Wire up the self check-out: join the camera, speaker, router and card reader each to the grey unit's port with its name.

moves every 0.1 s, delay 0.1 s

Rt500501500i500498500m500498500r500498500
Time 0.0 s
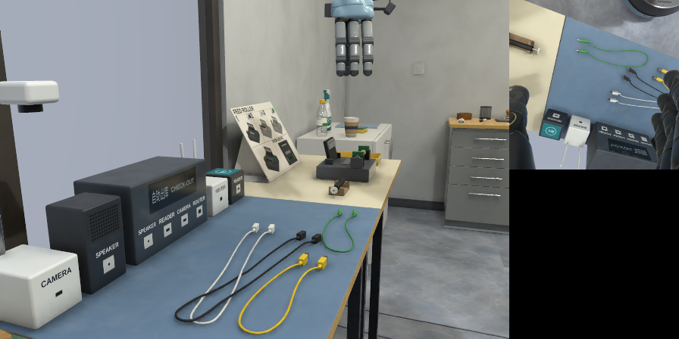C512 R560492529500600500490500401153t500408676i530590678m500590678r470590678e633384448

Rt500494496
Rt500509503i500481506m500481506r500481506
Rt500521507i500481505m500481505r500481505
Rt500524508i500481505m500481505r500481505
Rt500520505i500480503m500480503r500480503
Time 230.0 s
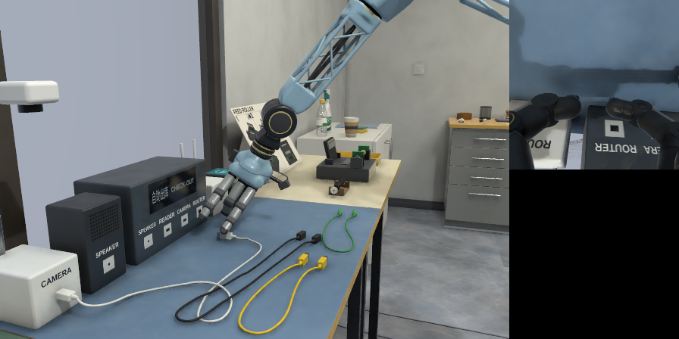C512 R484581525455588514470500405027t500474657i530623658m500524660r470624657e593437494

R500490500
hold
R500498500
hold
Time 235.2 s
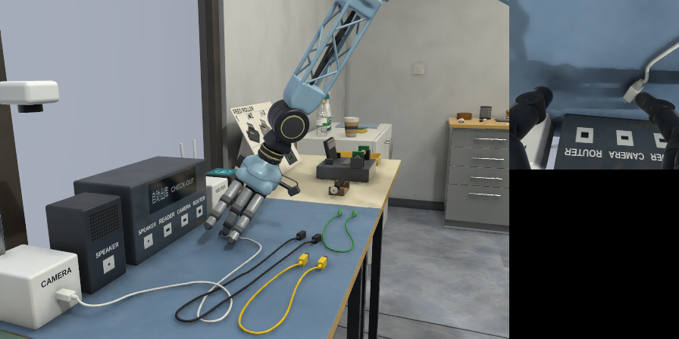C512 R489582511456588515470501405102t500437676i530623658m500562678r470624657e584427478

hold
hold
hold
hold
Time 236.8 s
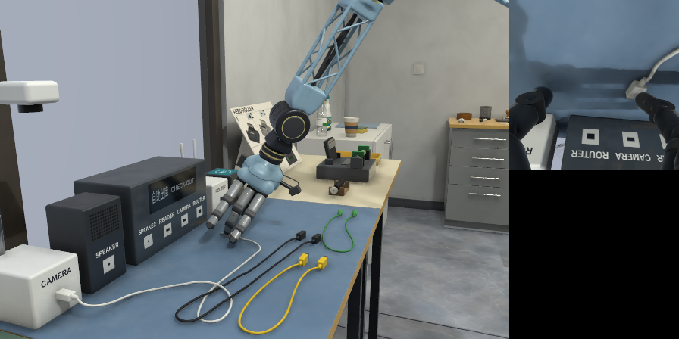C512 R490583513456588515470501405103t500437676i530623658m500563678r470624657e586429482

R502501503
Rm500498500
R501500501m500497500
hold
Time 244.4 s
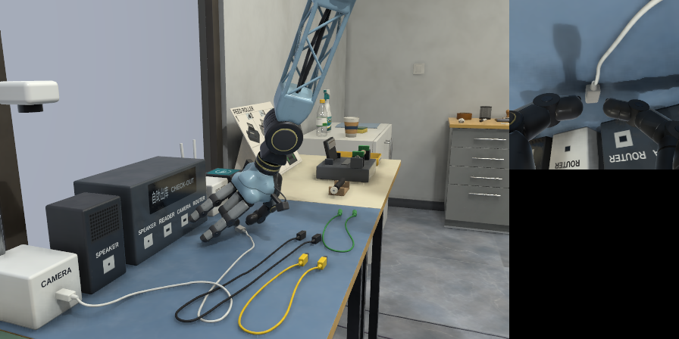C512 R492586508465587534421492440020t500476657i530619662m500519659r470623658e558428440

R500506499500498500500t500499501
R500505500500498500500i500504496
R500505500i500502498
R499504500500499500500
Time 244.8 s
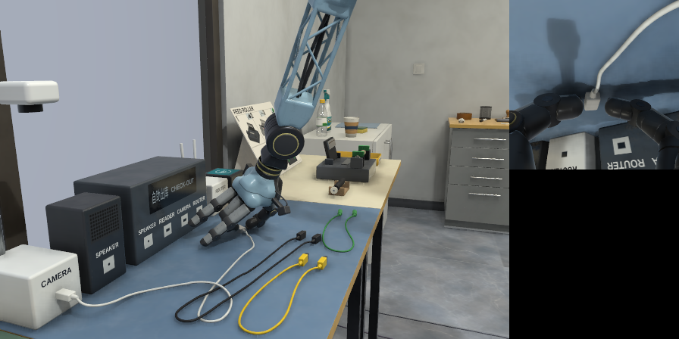C512 R492588508464587533422492438023t500476658i530623658m500522660r470625657e558429441

R500503499e497503497
hold
hold
R500501500
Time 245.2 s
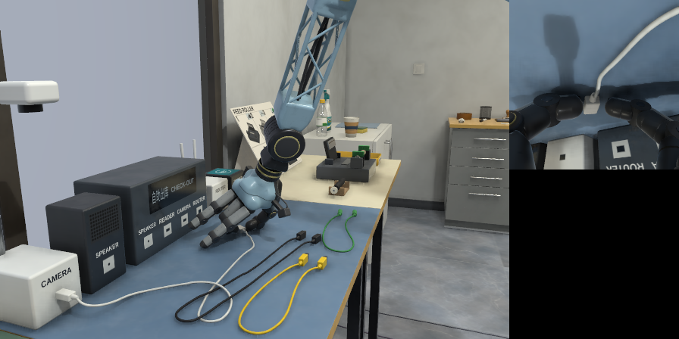C512 R491589508464587533423492437024t500476658i530624657m500522660r470625657e557430441

hold
hold
Rt500503501m500496500
Rt500501500m500498499
Rt500503499i500497503m500495498r500498502
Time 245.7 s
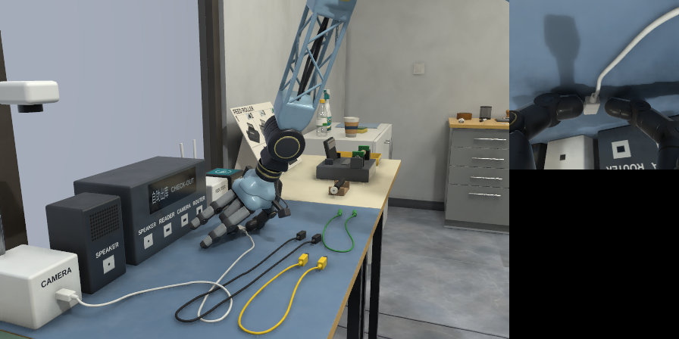C512 R492589508464587533423492437020t500477658i530624657m500520660r470625657e557430441

Rt500505498i500493506m500491496r500494505
Rt500507497i500493506m500489495r500491507
Ri500492506r500492507
Rt500507498i500492506m500493497r500492506
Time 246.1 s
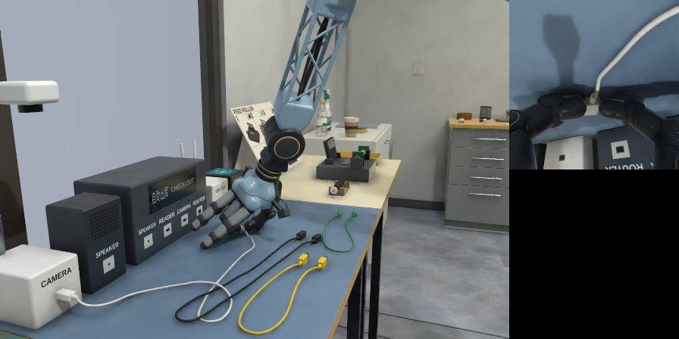C512 R491589507464587533423492437012t500480657i530621660m500515658r470618663e557430441

Ri500492506r500492506
Ri500492506m500493498r500492505
Rt500505498m500494498r500492505
Rt500503498i500492506m500496499r500493504
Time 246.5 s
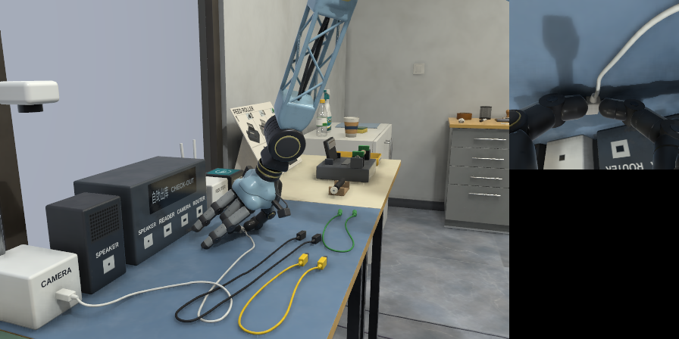C512 R491589507463587532423491437012t500481657i530618662m500516659r470607670e557429442

Rt500502499m500497499r500493504
Rt500501499m500498500r500497502
Ri500492506m500499500r500500499
Rt500501500i500493505r500505496
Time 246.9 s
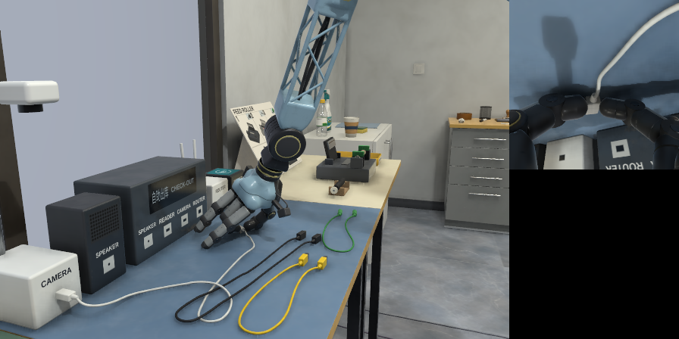C512 R491589507463587532423490437013t500480657i530617663m500516659r470602673e558429442

Ri500496503m500499500r500508495
Ri500498501m500499500r500510494
Ri500499501m500499499r500510494
R501501501t500503499i500497502m500495498r500504497
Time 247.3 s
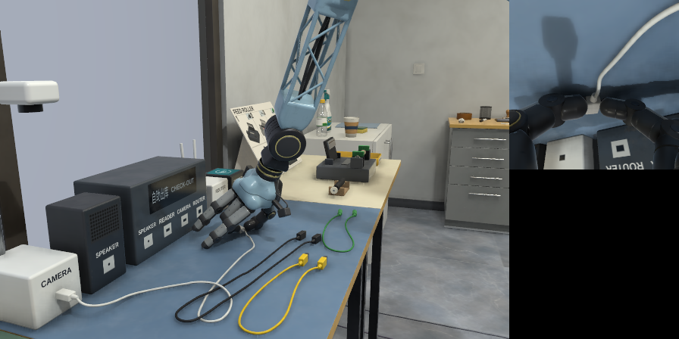C512 R491589507463587532423491437013t500480658i530618663m500517660r470612667e558429442

R500499501t500504497i500492506m500493496r500495503
R500497501t500505497m500492496r500492505
R500495500r500492505
R501494500i500492505m500492497r500492505
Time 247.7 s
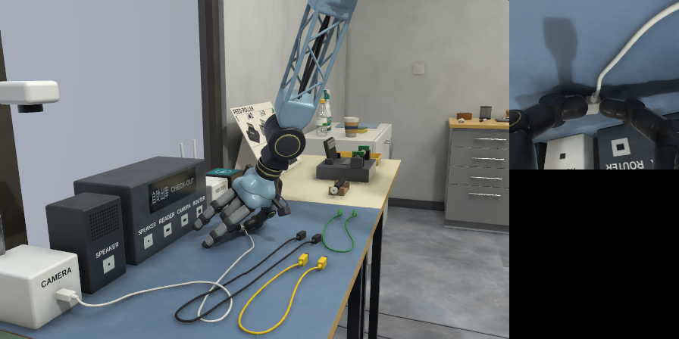C512 R492588508464587532423491437012t500481657i530614666m500516659r470607670e558429442

R500494500501499500500i500492505r500492505
R499494500t500504498i500492505m500494498r500491504
R497494499500498500500t500502499i500492505m500497499r500495503
R495495498500495500500i500495502m500499500r500501499
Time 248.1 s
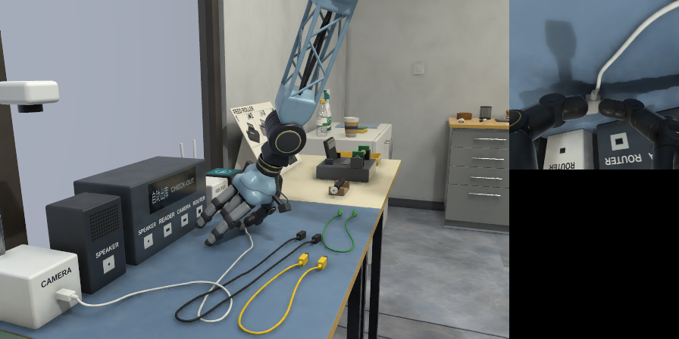C512 R491586508463587533423492436011t500481657i530605671m500515659r470598675e559427441

R494495498500493500500i500501499r500507496
R492495496500491500500t500502500i500505497m500498499r500509495
R490494496500489500500i500507496m500497499r500508495
R487495495500486500500r500506497
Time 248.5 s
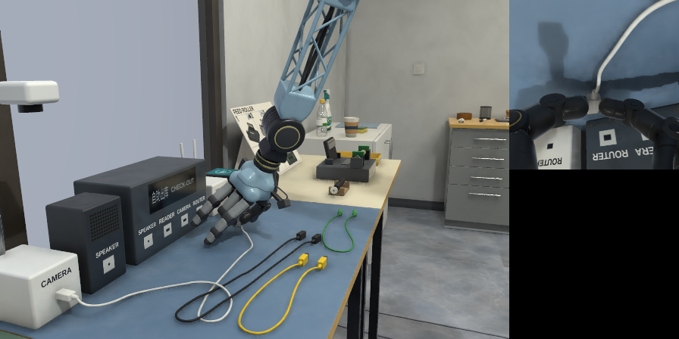C512 R488584506460587528432492427010t500482658i530606670m500515660r470606670e563425448

R486496495499485500500i500504498r500504498
R486496494499484500500i500504498m500498499r500504498
R487496495499485501500t500501500i500504497r500504497
R486497494499485501500i500505496m500499499r500505496
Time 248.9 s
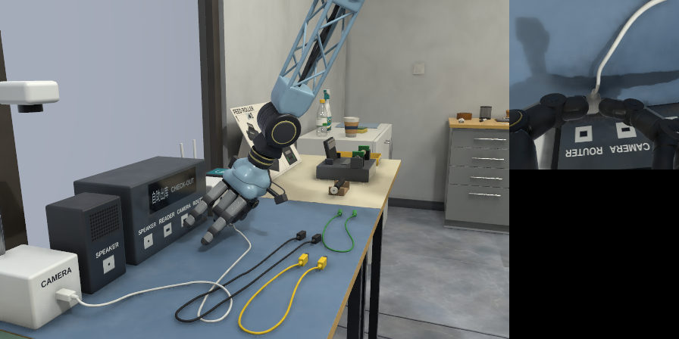C512 R482582504455587519449492414010t500482658i530611668m500515660r470611668e572426463

R486498494499485500500i500506496r500506496
R486497495499485500500i500506496r500506496
R488497496499486501500i500504497r500504497
R490498496499489501500i500504496r500502498
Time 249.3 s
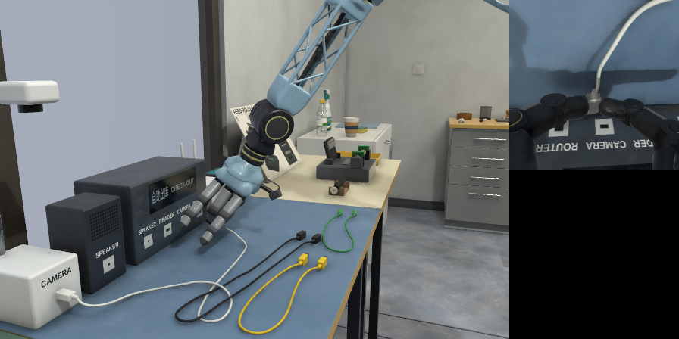C512 R477581501453588510467492406010t500482658i530618663m500515660r470618663e583432482

R494499497499494501500r500502498
Rr500502498
R500500499500499501500i500506495r500502498
hold
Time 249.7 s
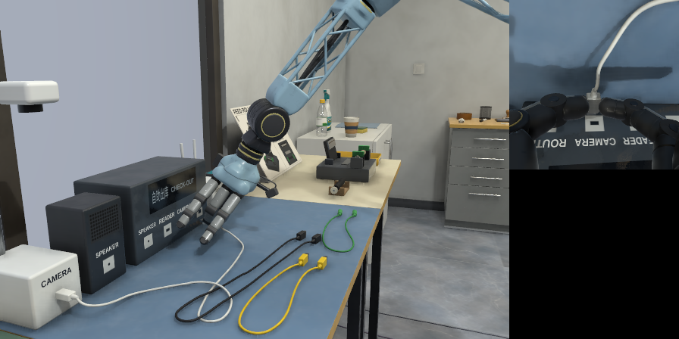C512 R475581500451587507472492404010t500482658i530617664m500515660r470620661e587435488

hold
hold
R500501500499501498500r500501500e501505505
R500503500498501495500
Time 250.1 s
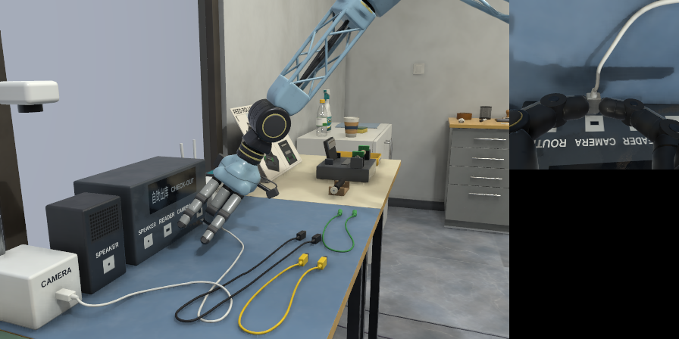C512 R475581500452587506472492404010t500482658i530621661m500515660r470621659e587436488

R500506500496502492500
R500508499495502490500r500500499
R500508499495502489500
R500508498496502490500
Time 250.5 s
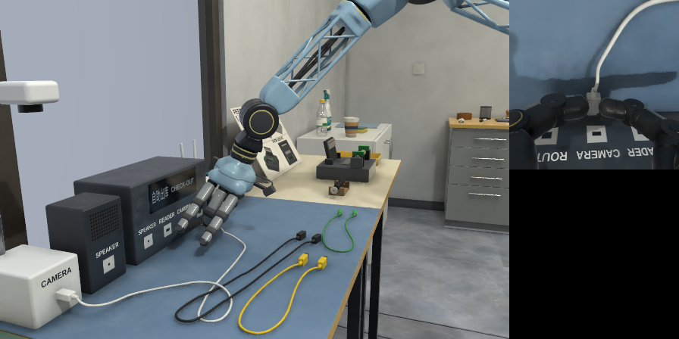C512 R475583500462592503469490405010t500482658i530621661m500515660r470621661e588442494

R500507499497502493500
R500507499498501495500
R500506500
R500506500
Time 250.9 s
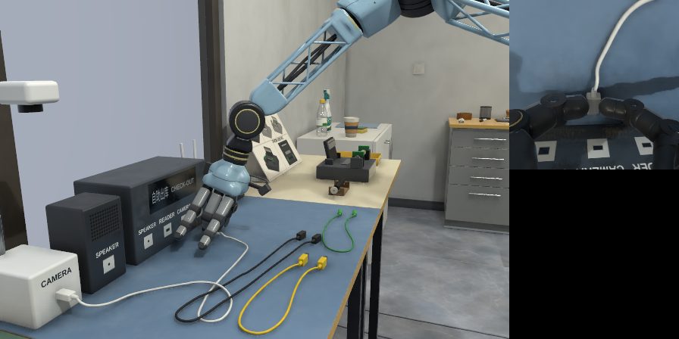C512 R476587500471596500466490406010t500482658i530621661m500515660r470617663e586449497

R500505500
R500503500
R500502500
R500502500
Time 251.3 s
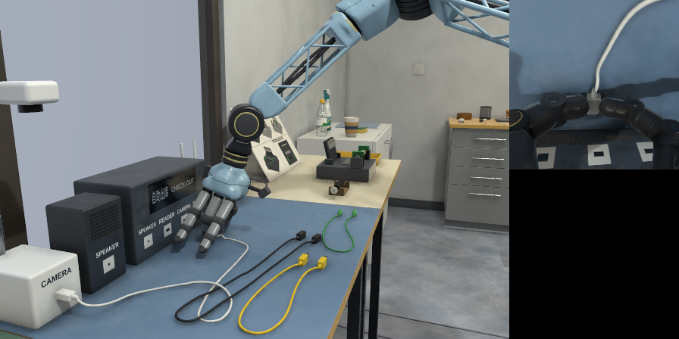C512 R476588500471596500466490406010t500482658i530621661m500515660r470617663e586450497

Rm500499500
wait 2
R500501500500500501500
R500501499501500503500
R500502500502499505500
R500502500502498506500
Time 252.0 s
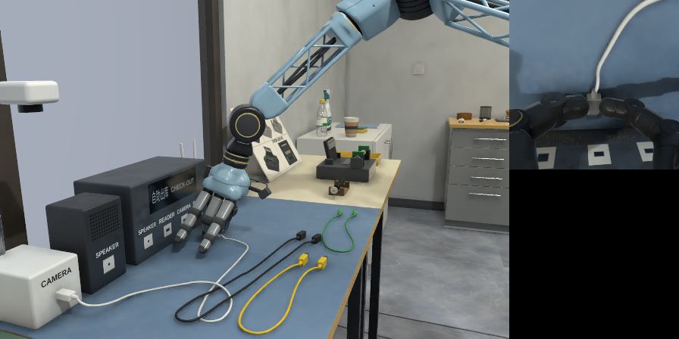C512 R475588500468595501467490406010t500482658i530621661m500516660r470617663e586448496

R500502500503498507500
R500502500503499508500
R500502500504498508500
R500502500503498508500r500505496
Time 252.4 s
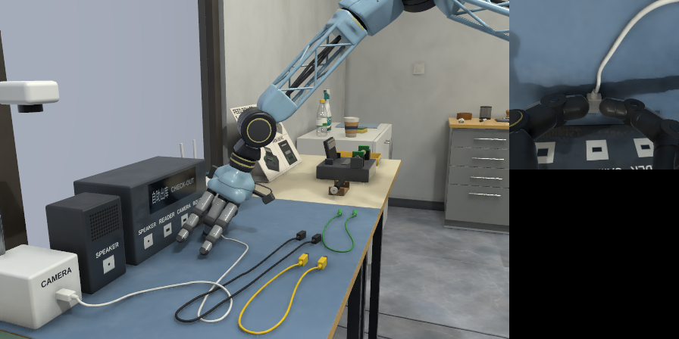C512 R475588500459591503470490405010t500482658i530621661m500516659r470617663e586444493

R500502500503498508500i500501499
R501502499503498508500m500498500r500504497
R501502499503498508500i500500499r500501499
R500501499503499507500i500500499
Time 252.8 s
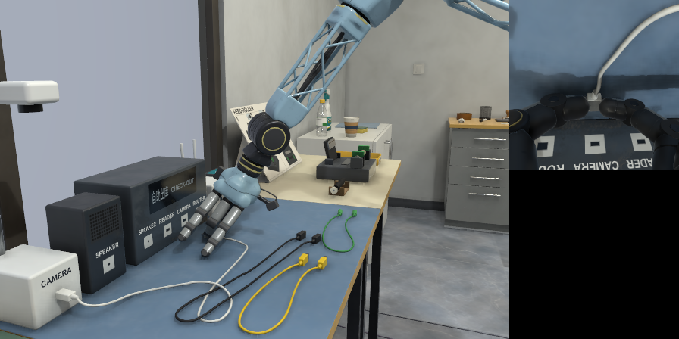C512 R475588500450587505473491404010t500482658i530620661m500516659r470621660e582439487

R500501500503499506500i500501499r500499501
R500501500502499504500r500498501
R500501502
Rr500499500
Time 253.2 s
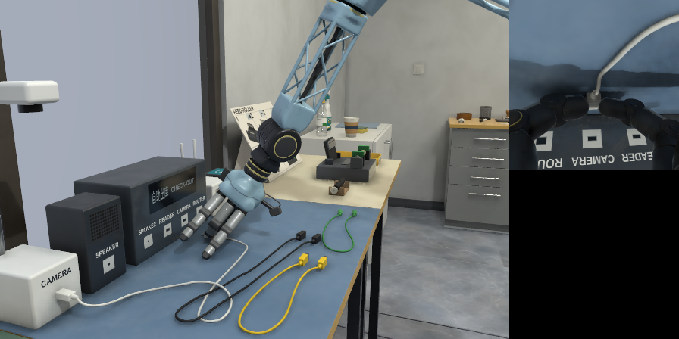C512 R475588500443582506476490403011t500482658i530617663m500515660r470619662e574434474

Ri500503497r500500501
Ri500504497m500499500r500501500
R500501500501500500500r500501500
Ri500504496r500501499
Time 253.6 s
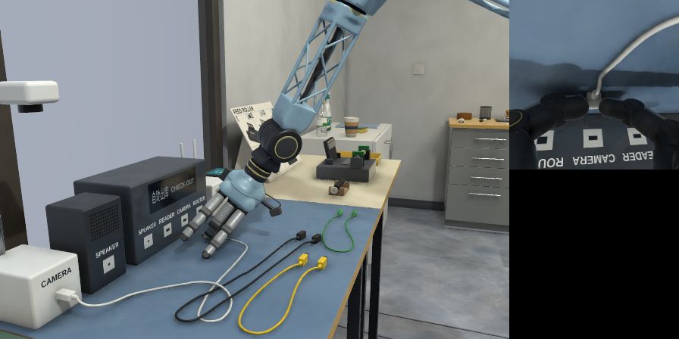C512 R475588500443582507476491403011t500482658i530618663m500515660r470620661e573434474

Rr500502498
Ri500503497
Rt500503498i500503497m500494497
Ri500503498r500503497
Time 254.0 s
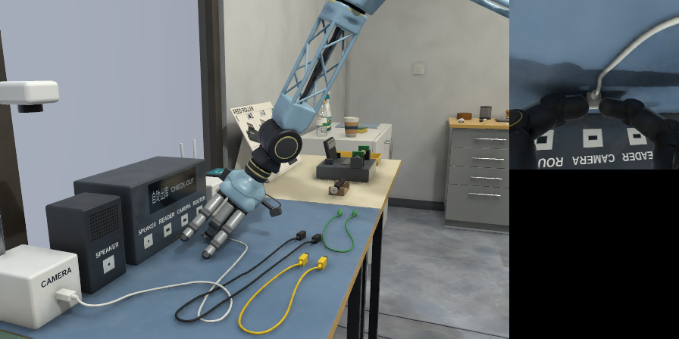C512 R475588500443582507476491403010t500482658i530619662m500515660r470618663e573434473

Ri500502498r500503498
hold
Rt500504498i500499500m500493497r500502498
Ri500495503m500492496
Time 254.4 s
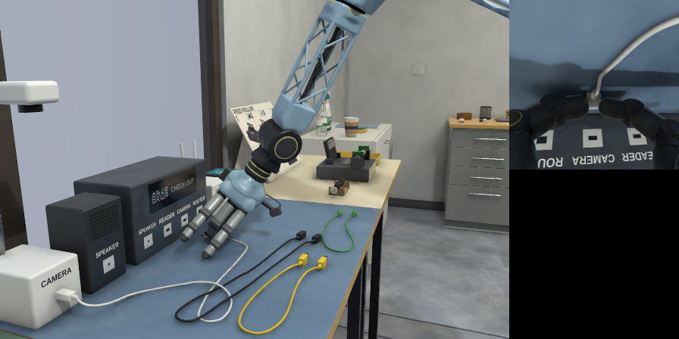C512 R475588500443582507476491403010t500482658i530620661m500515659r470620661e572434473

Rt500505498i500494504r500497502
Rm500491495r500495504
Rt500506497i500497503m500490495r500494504
hold
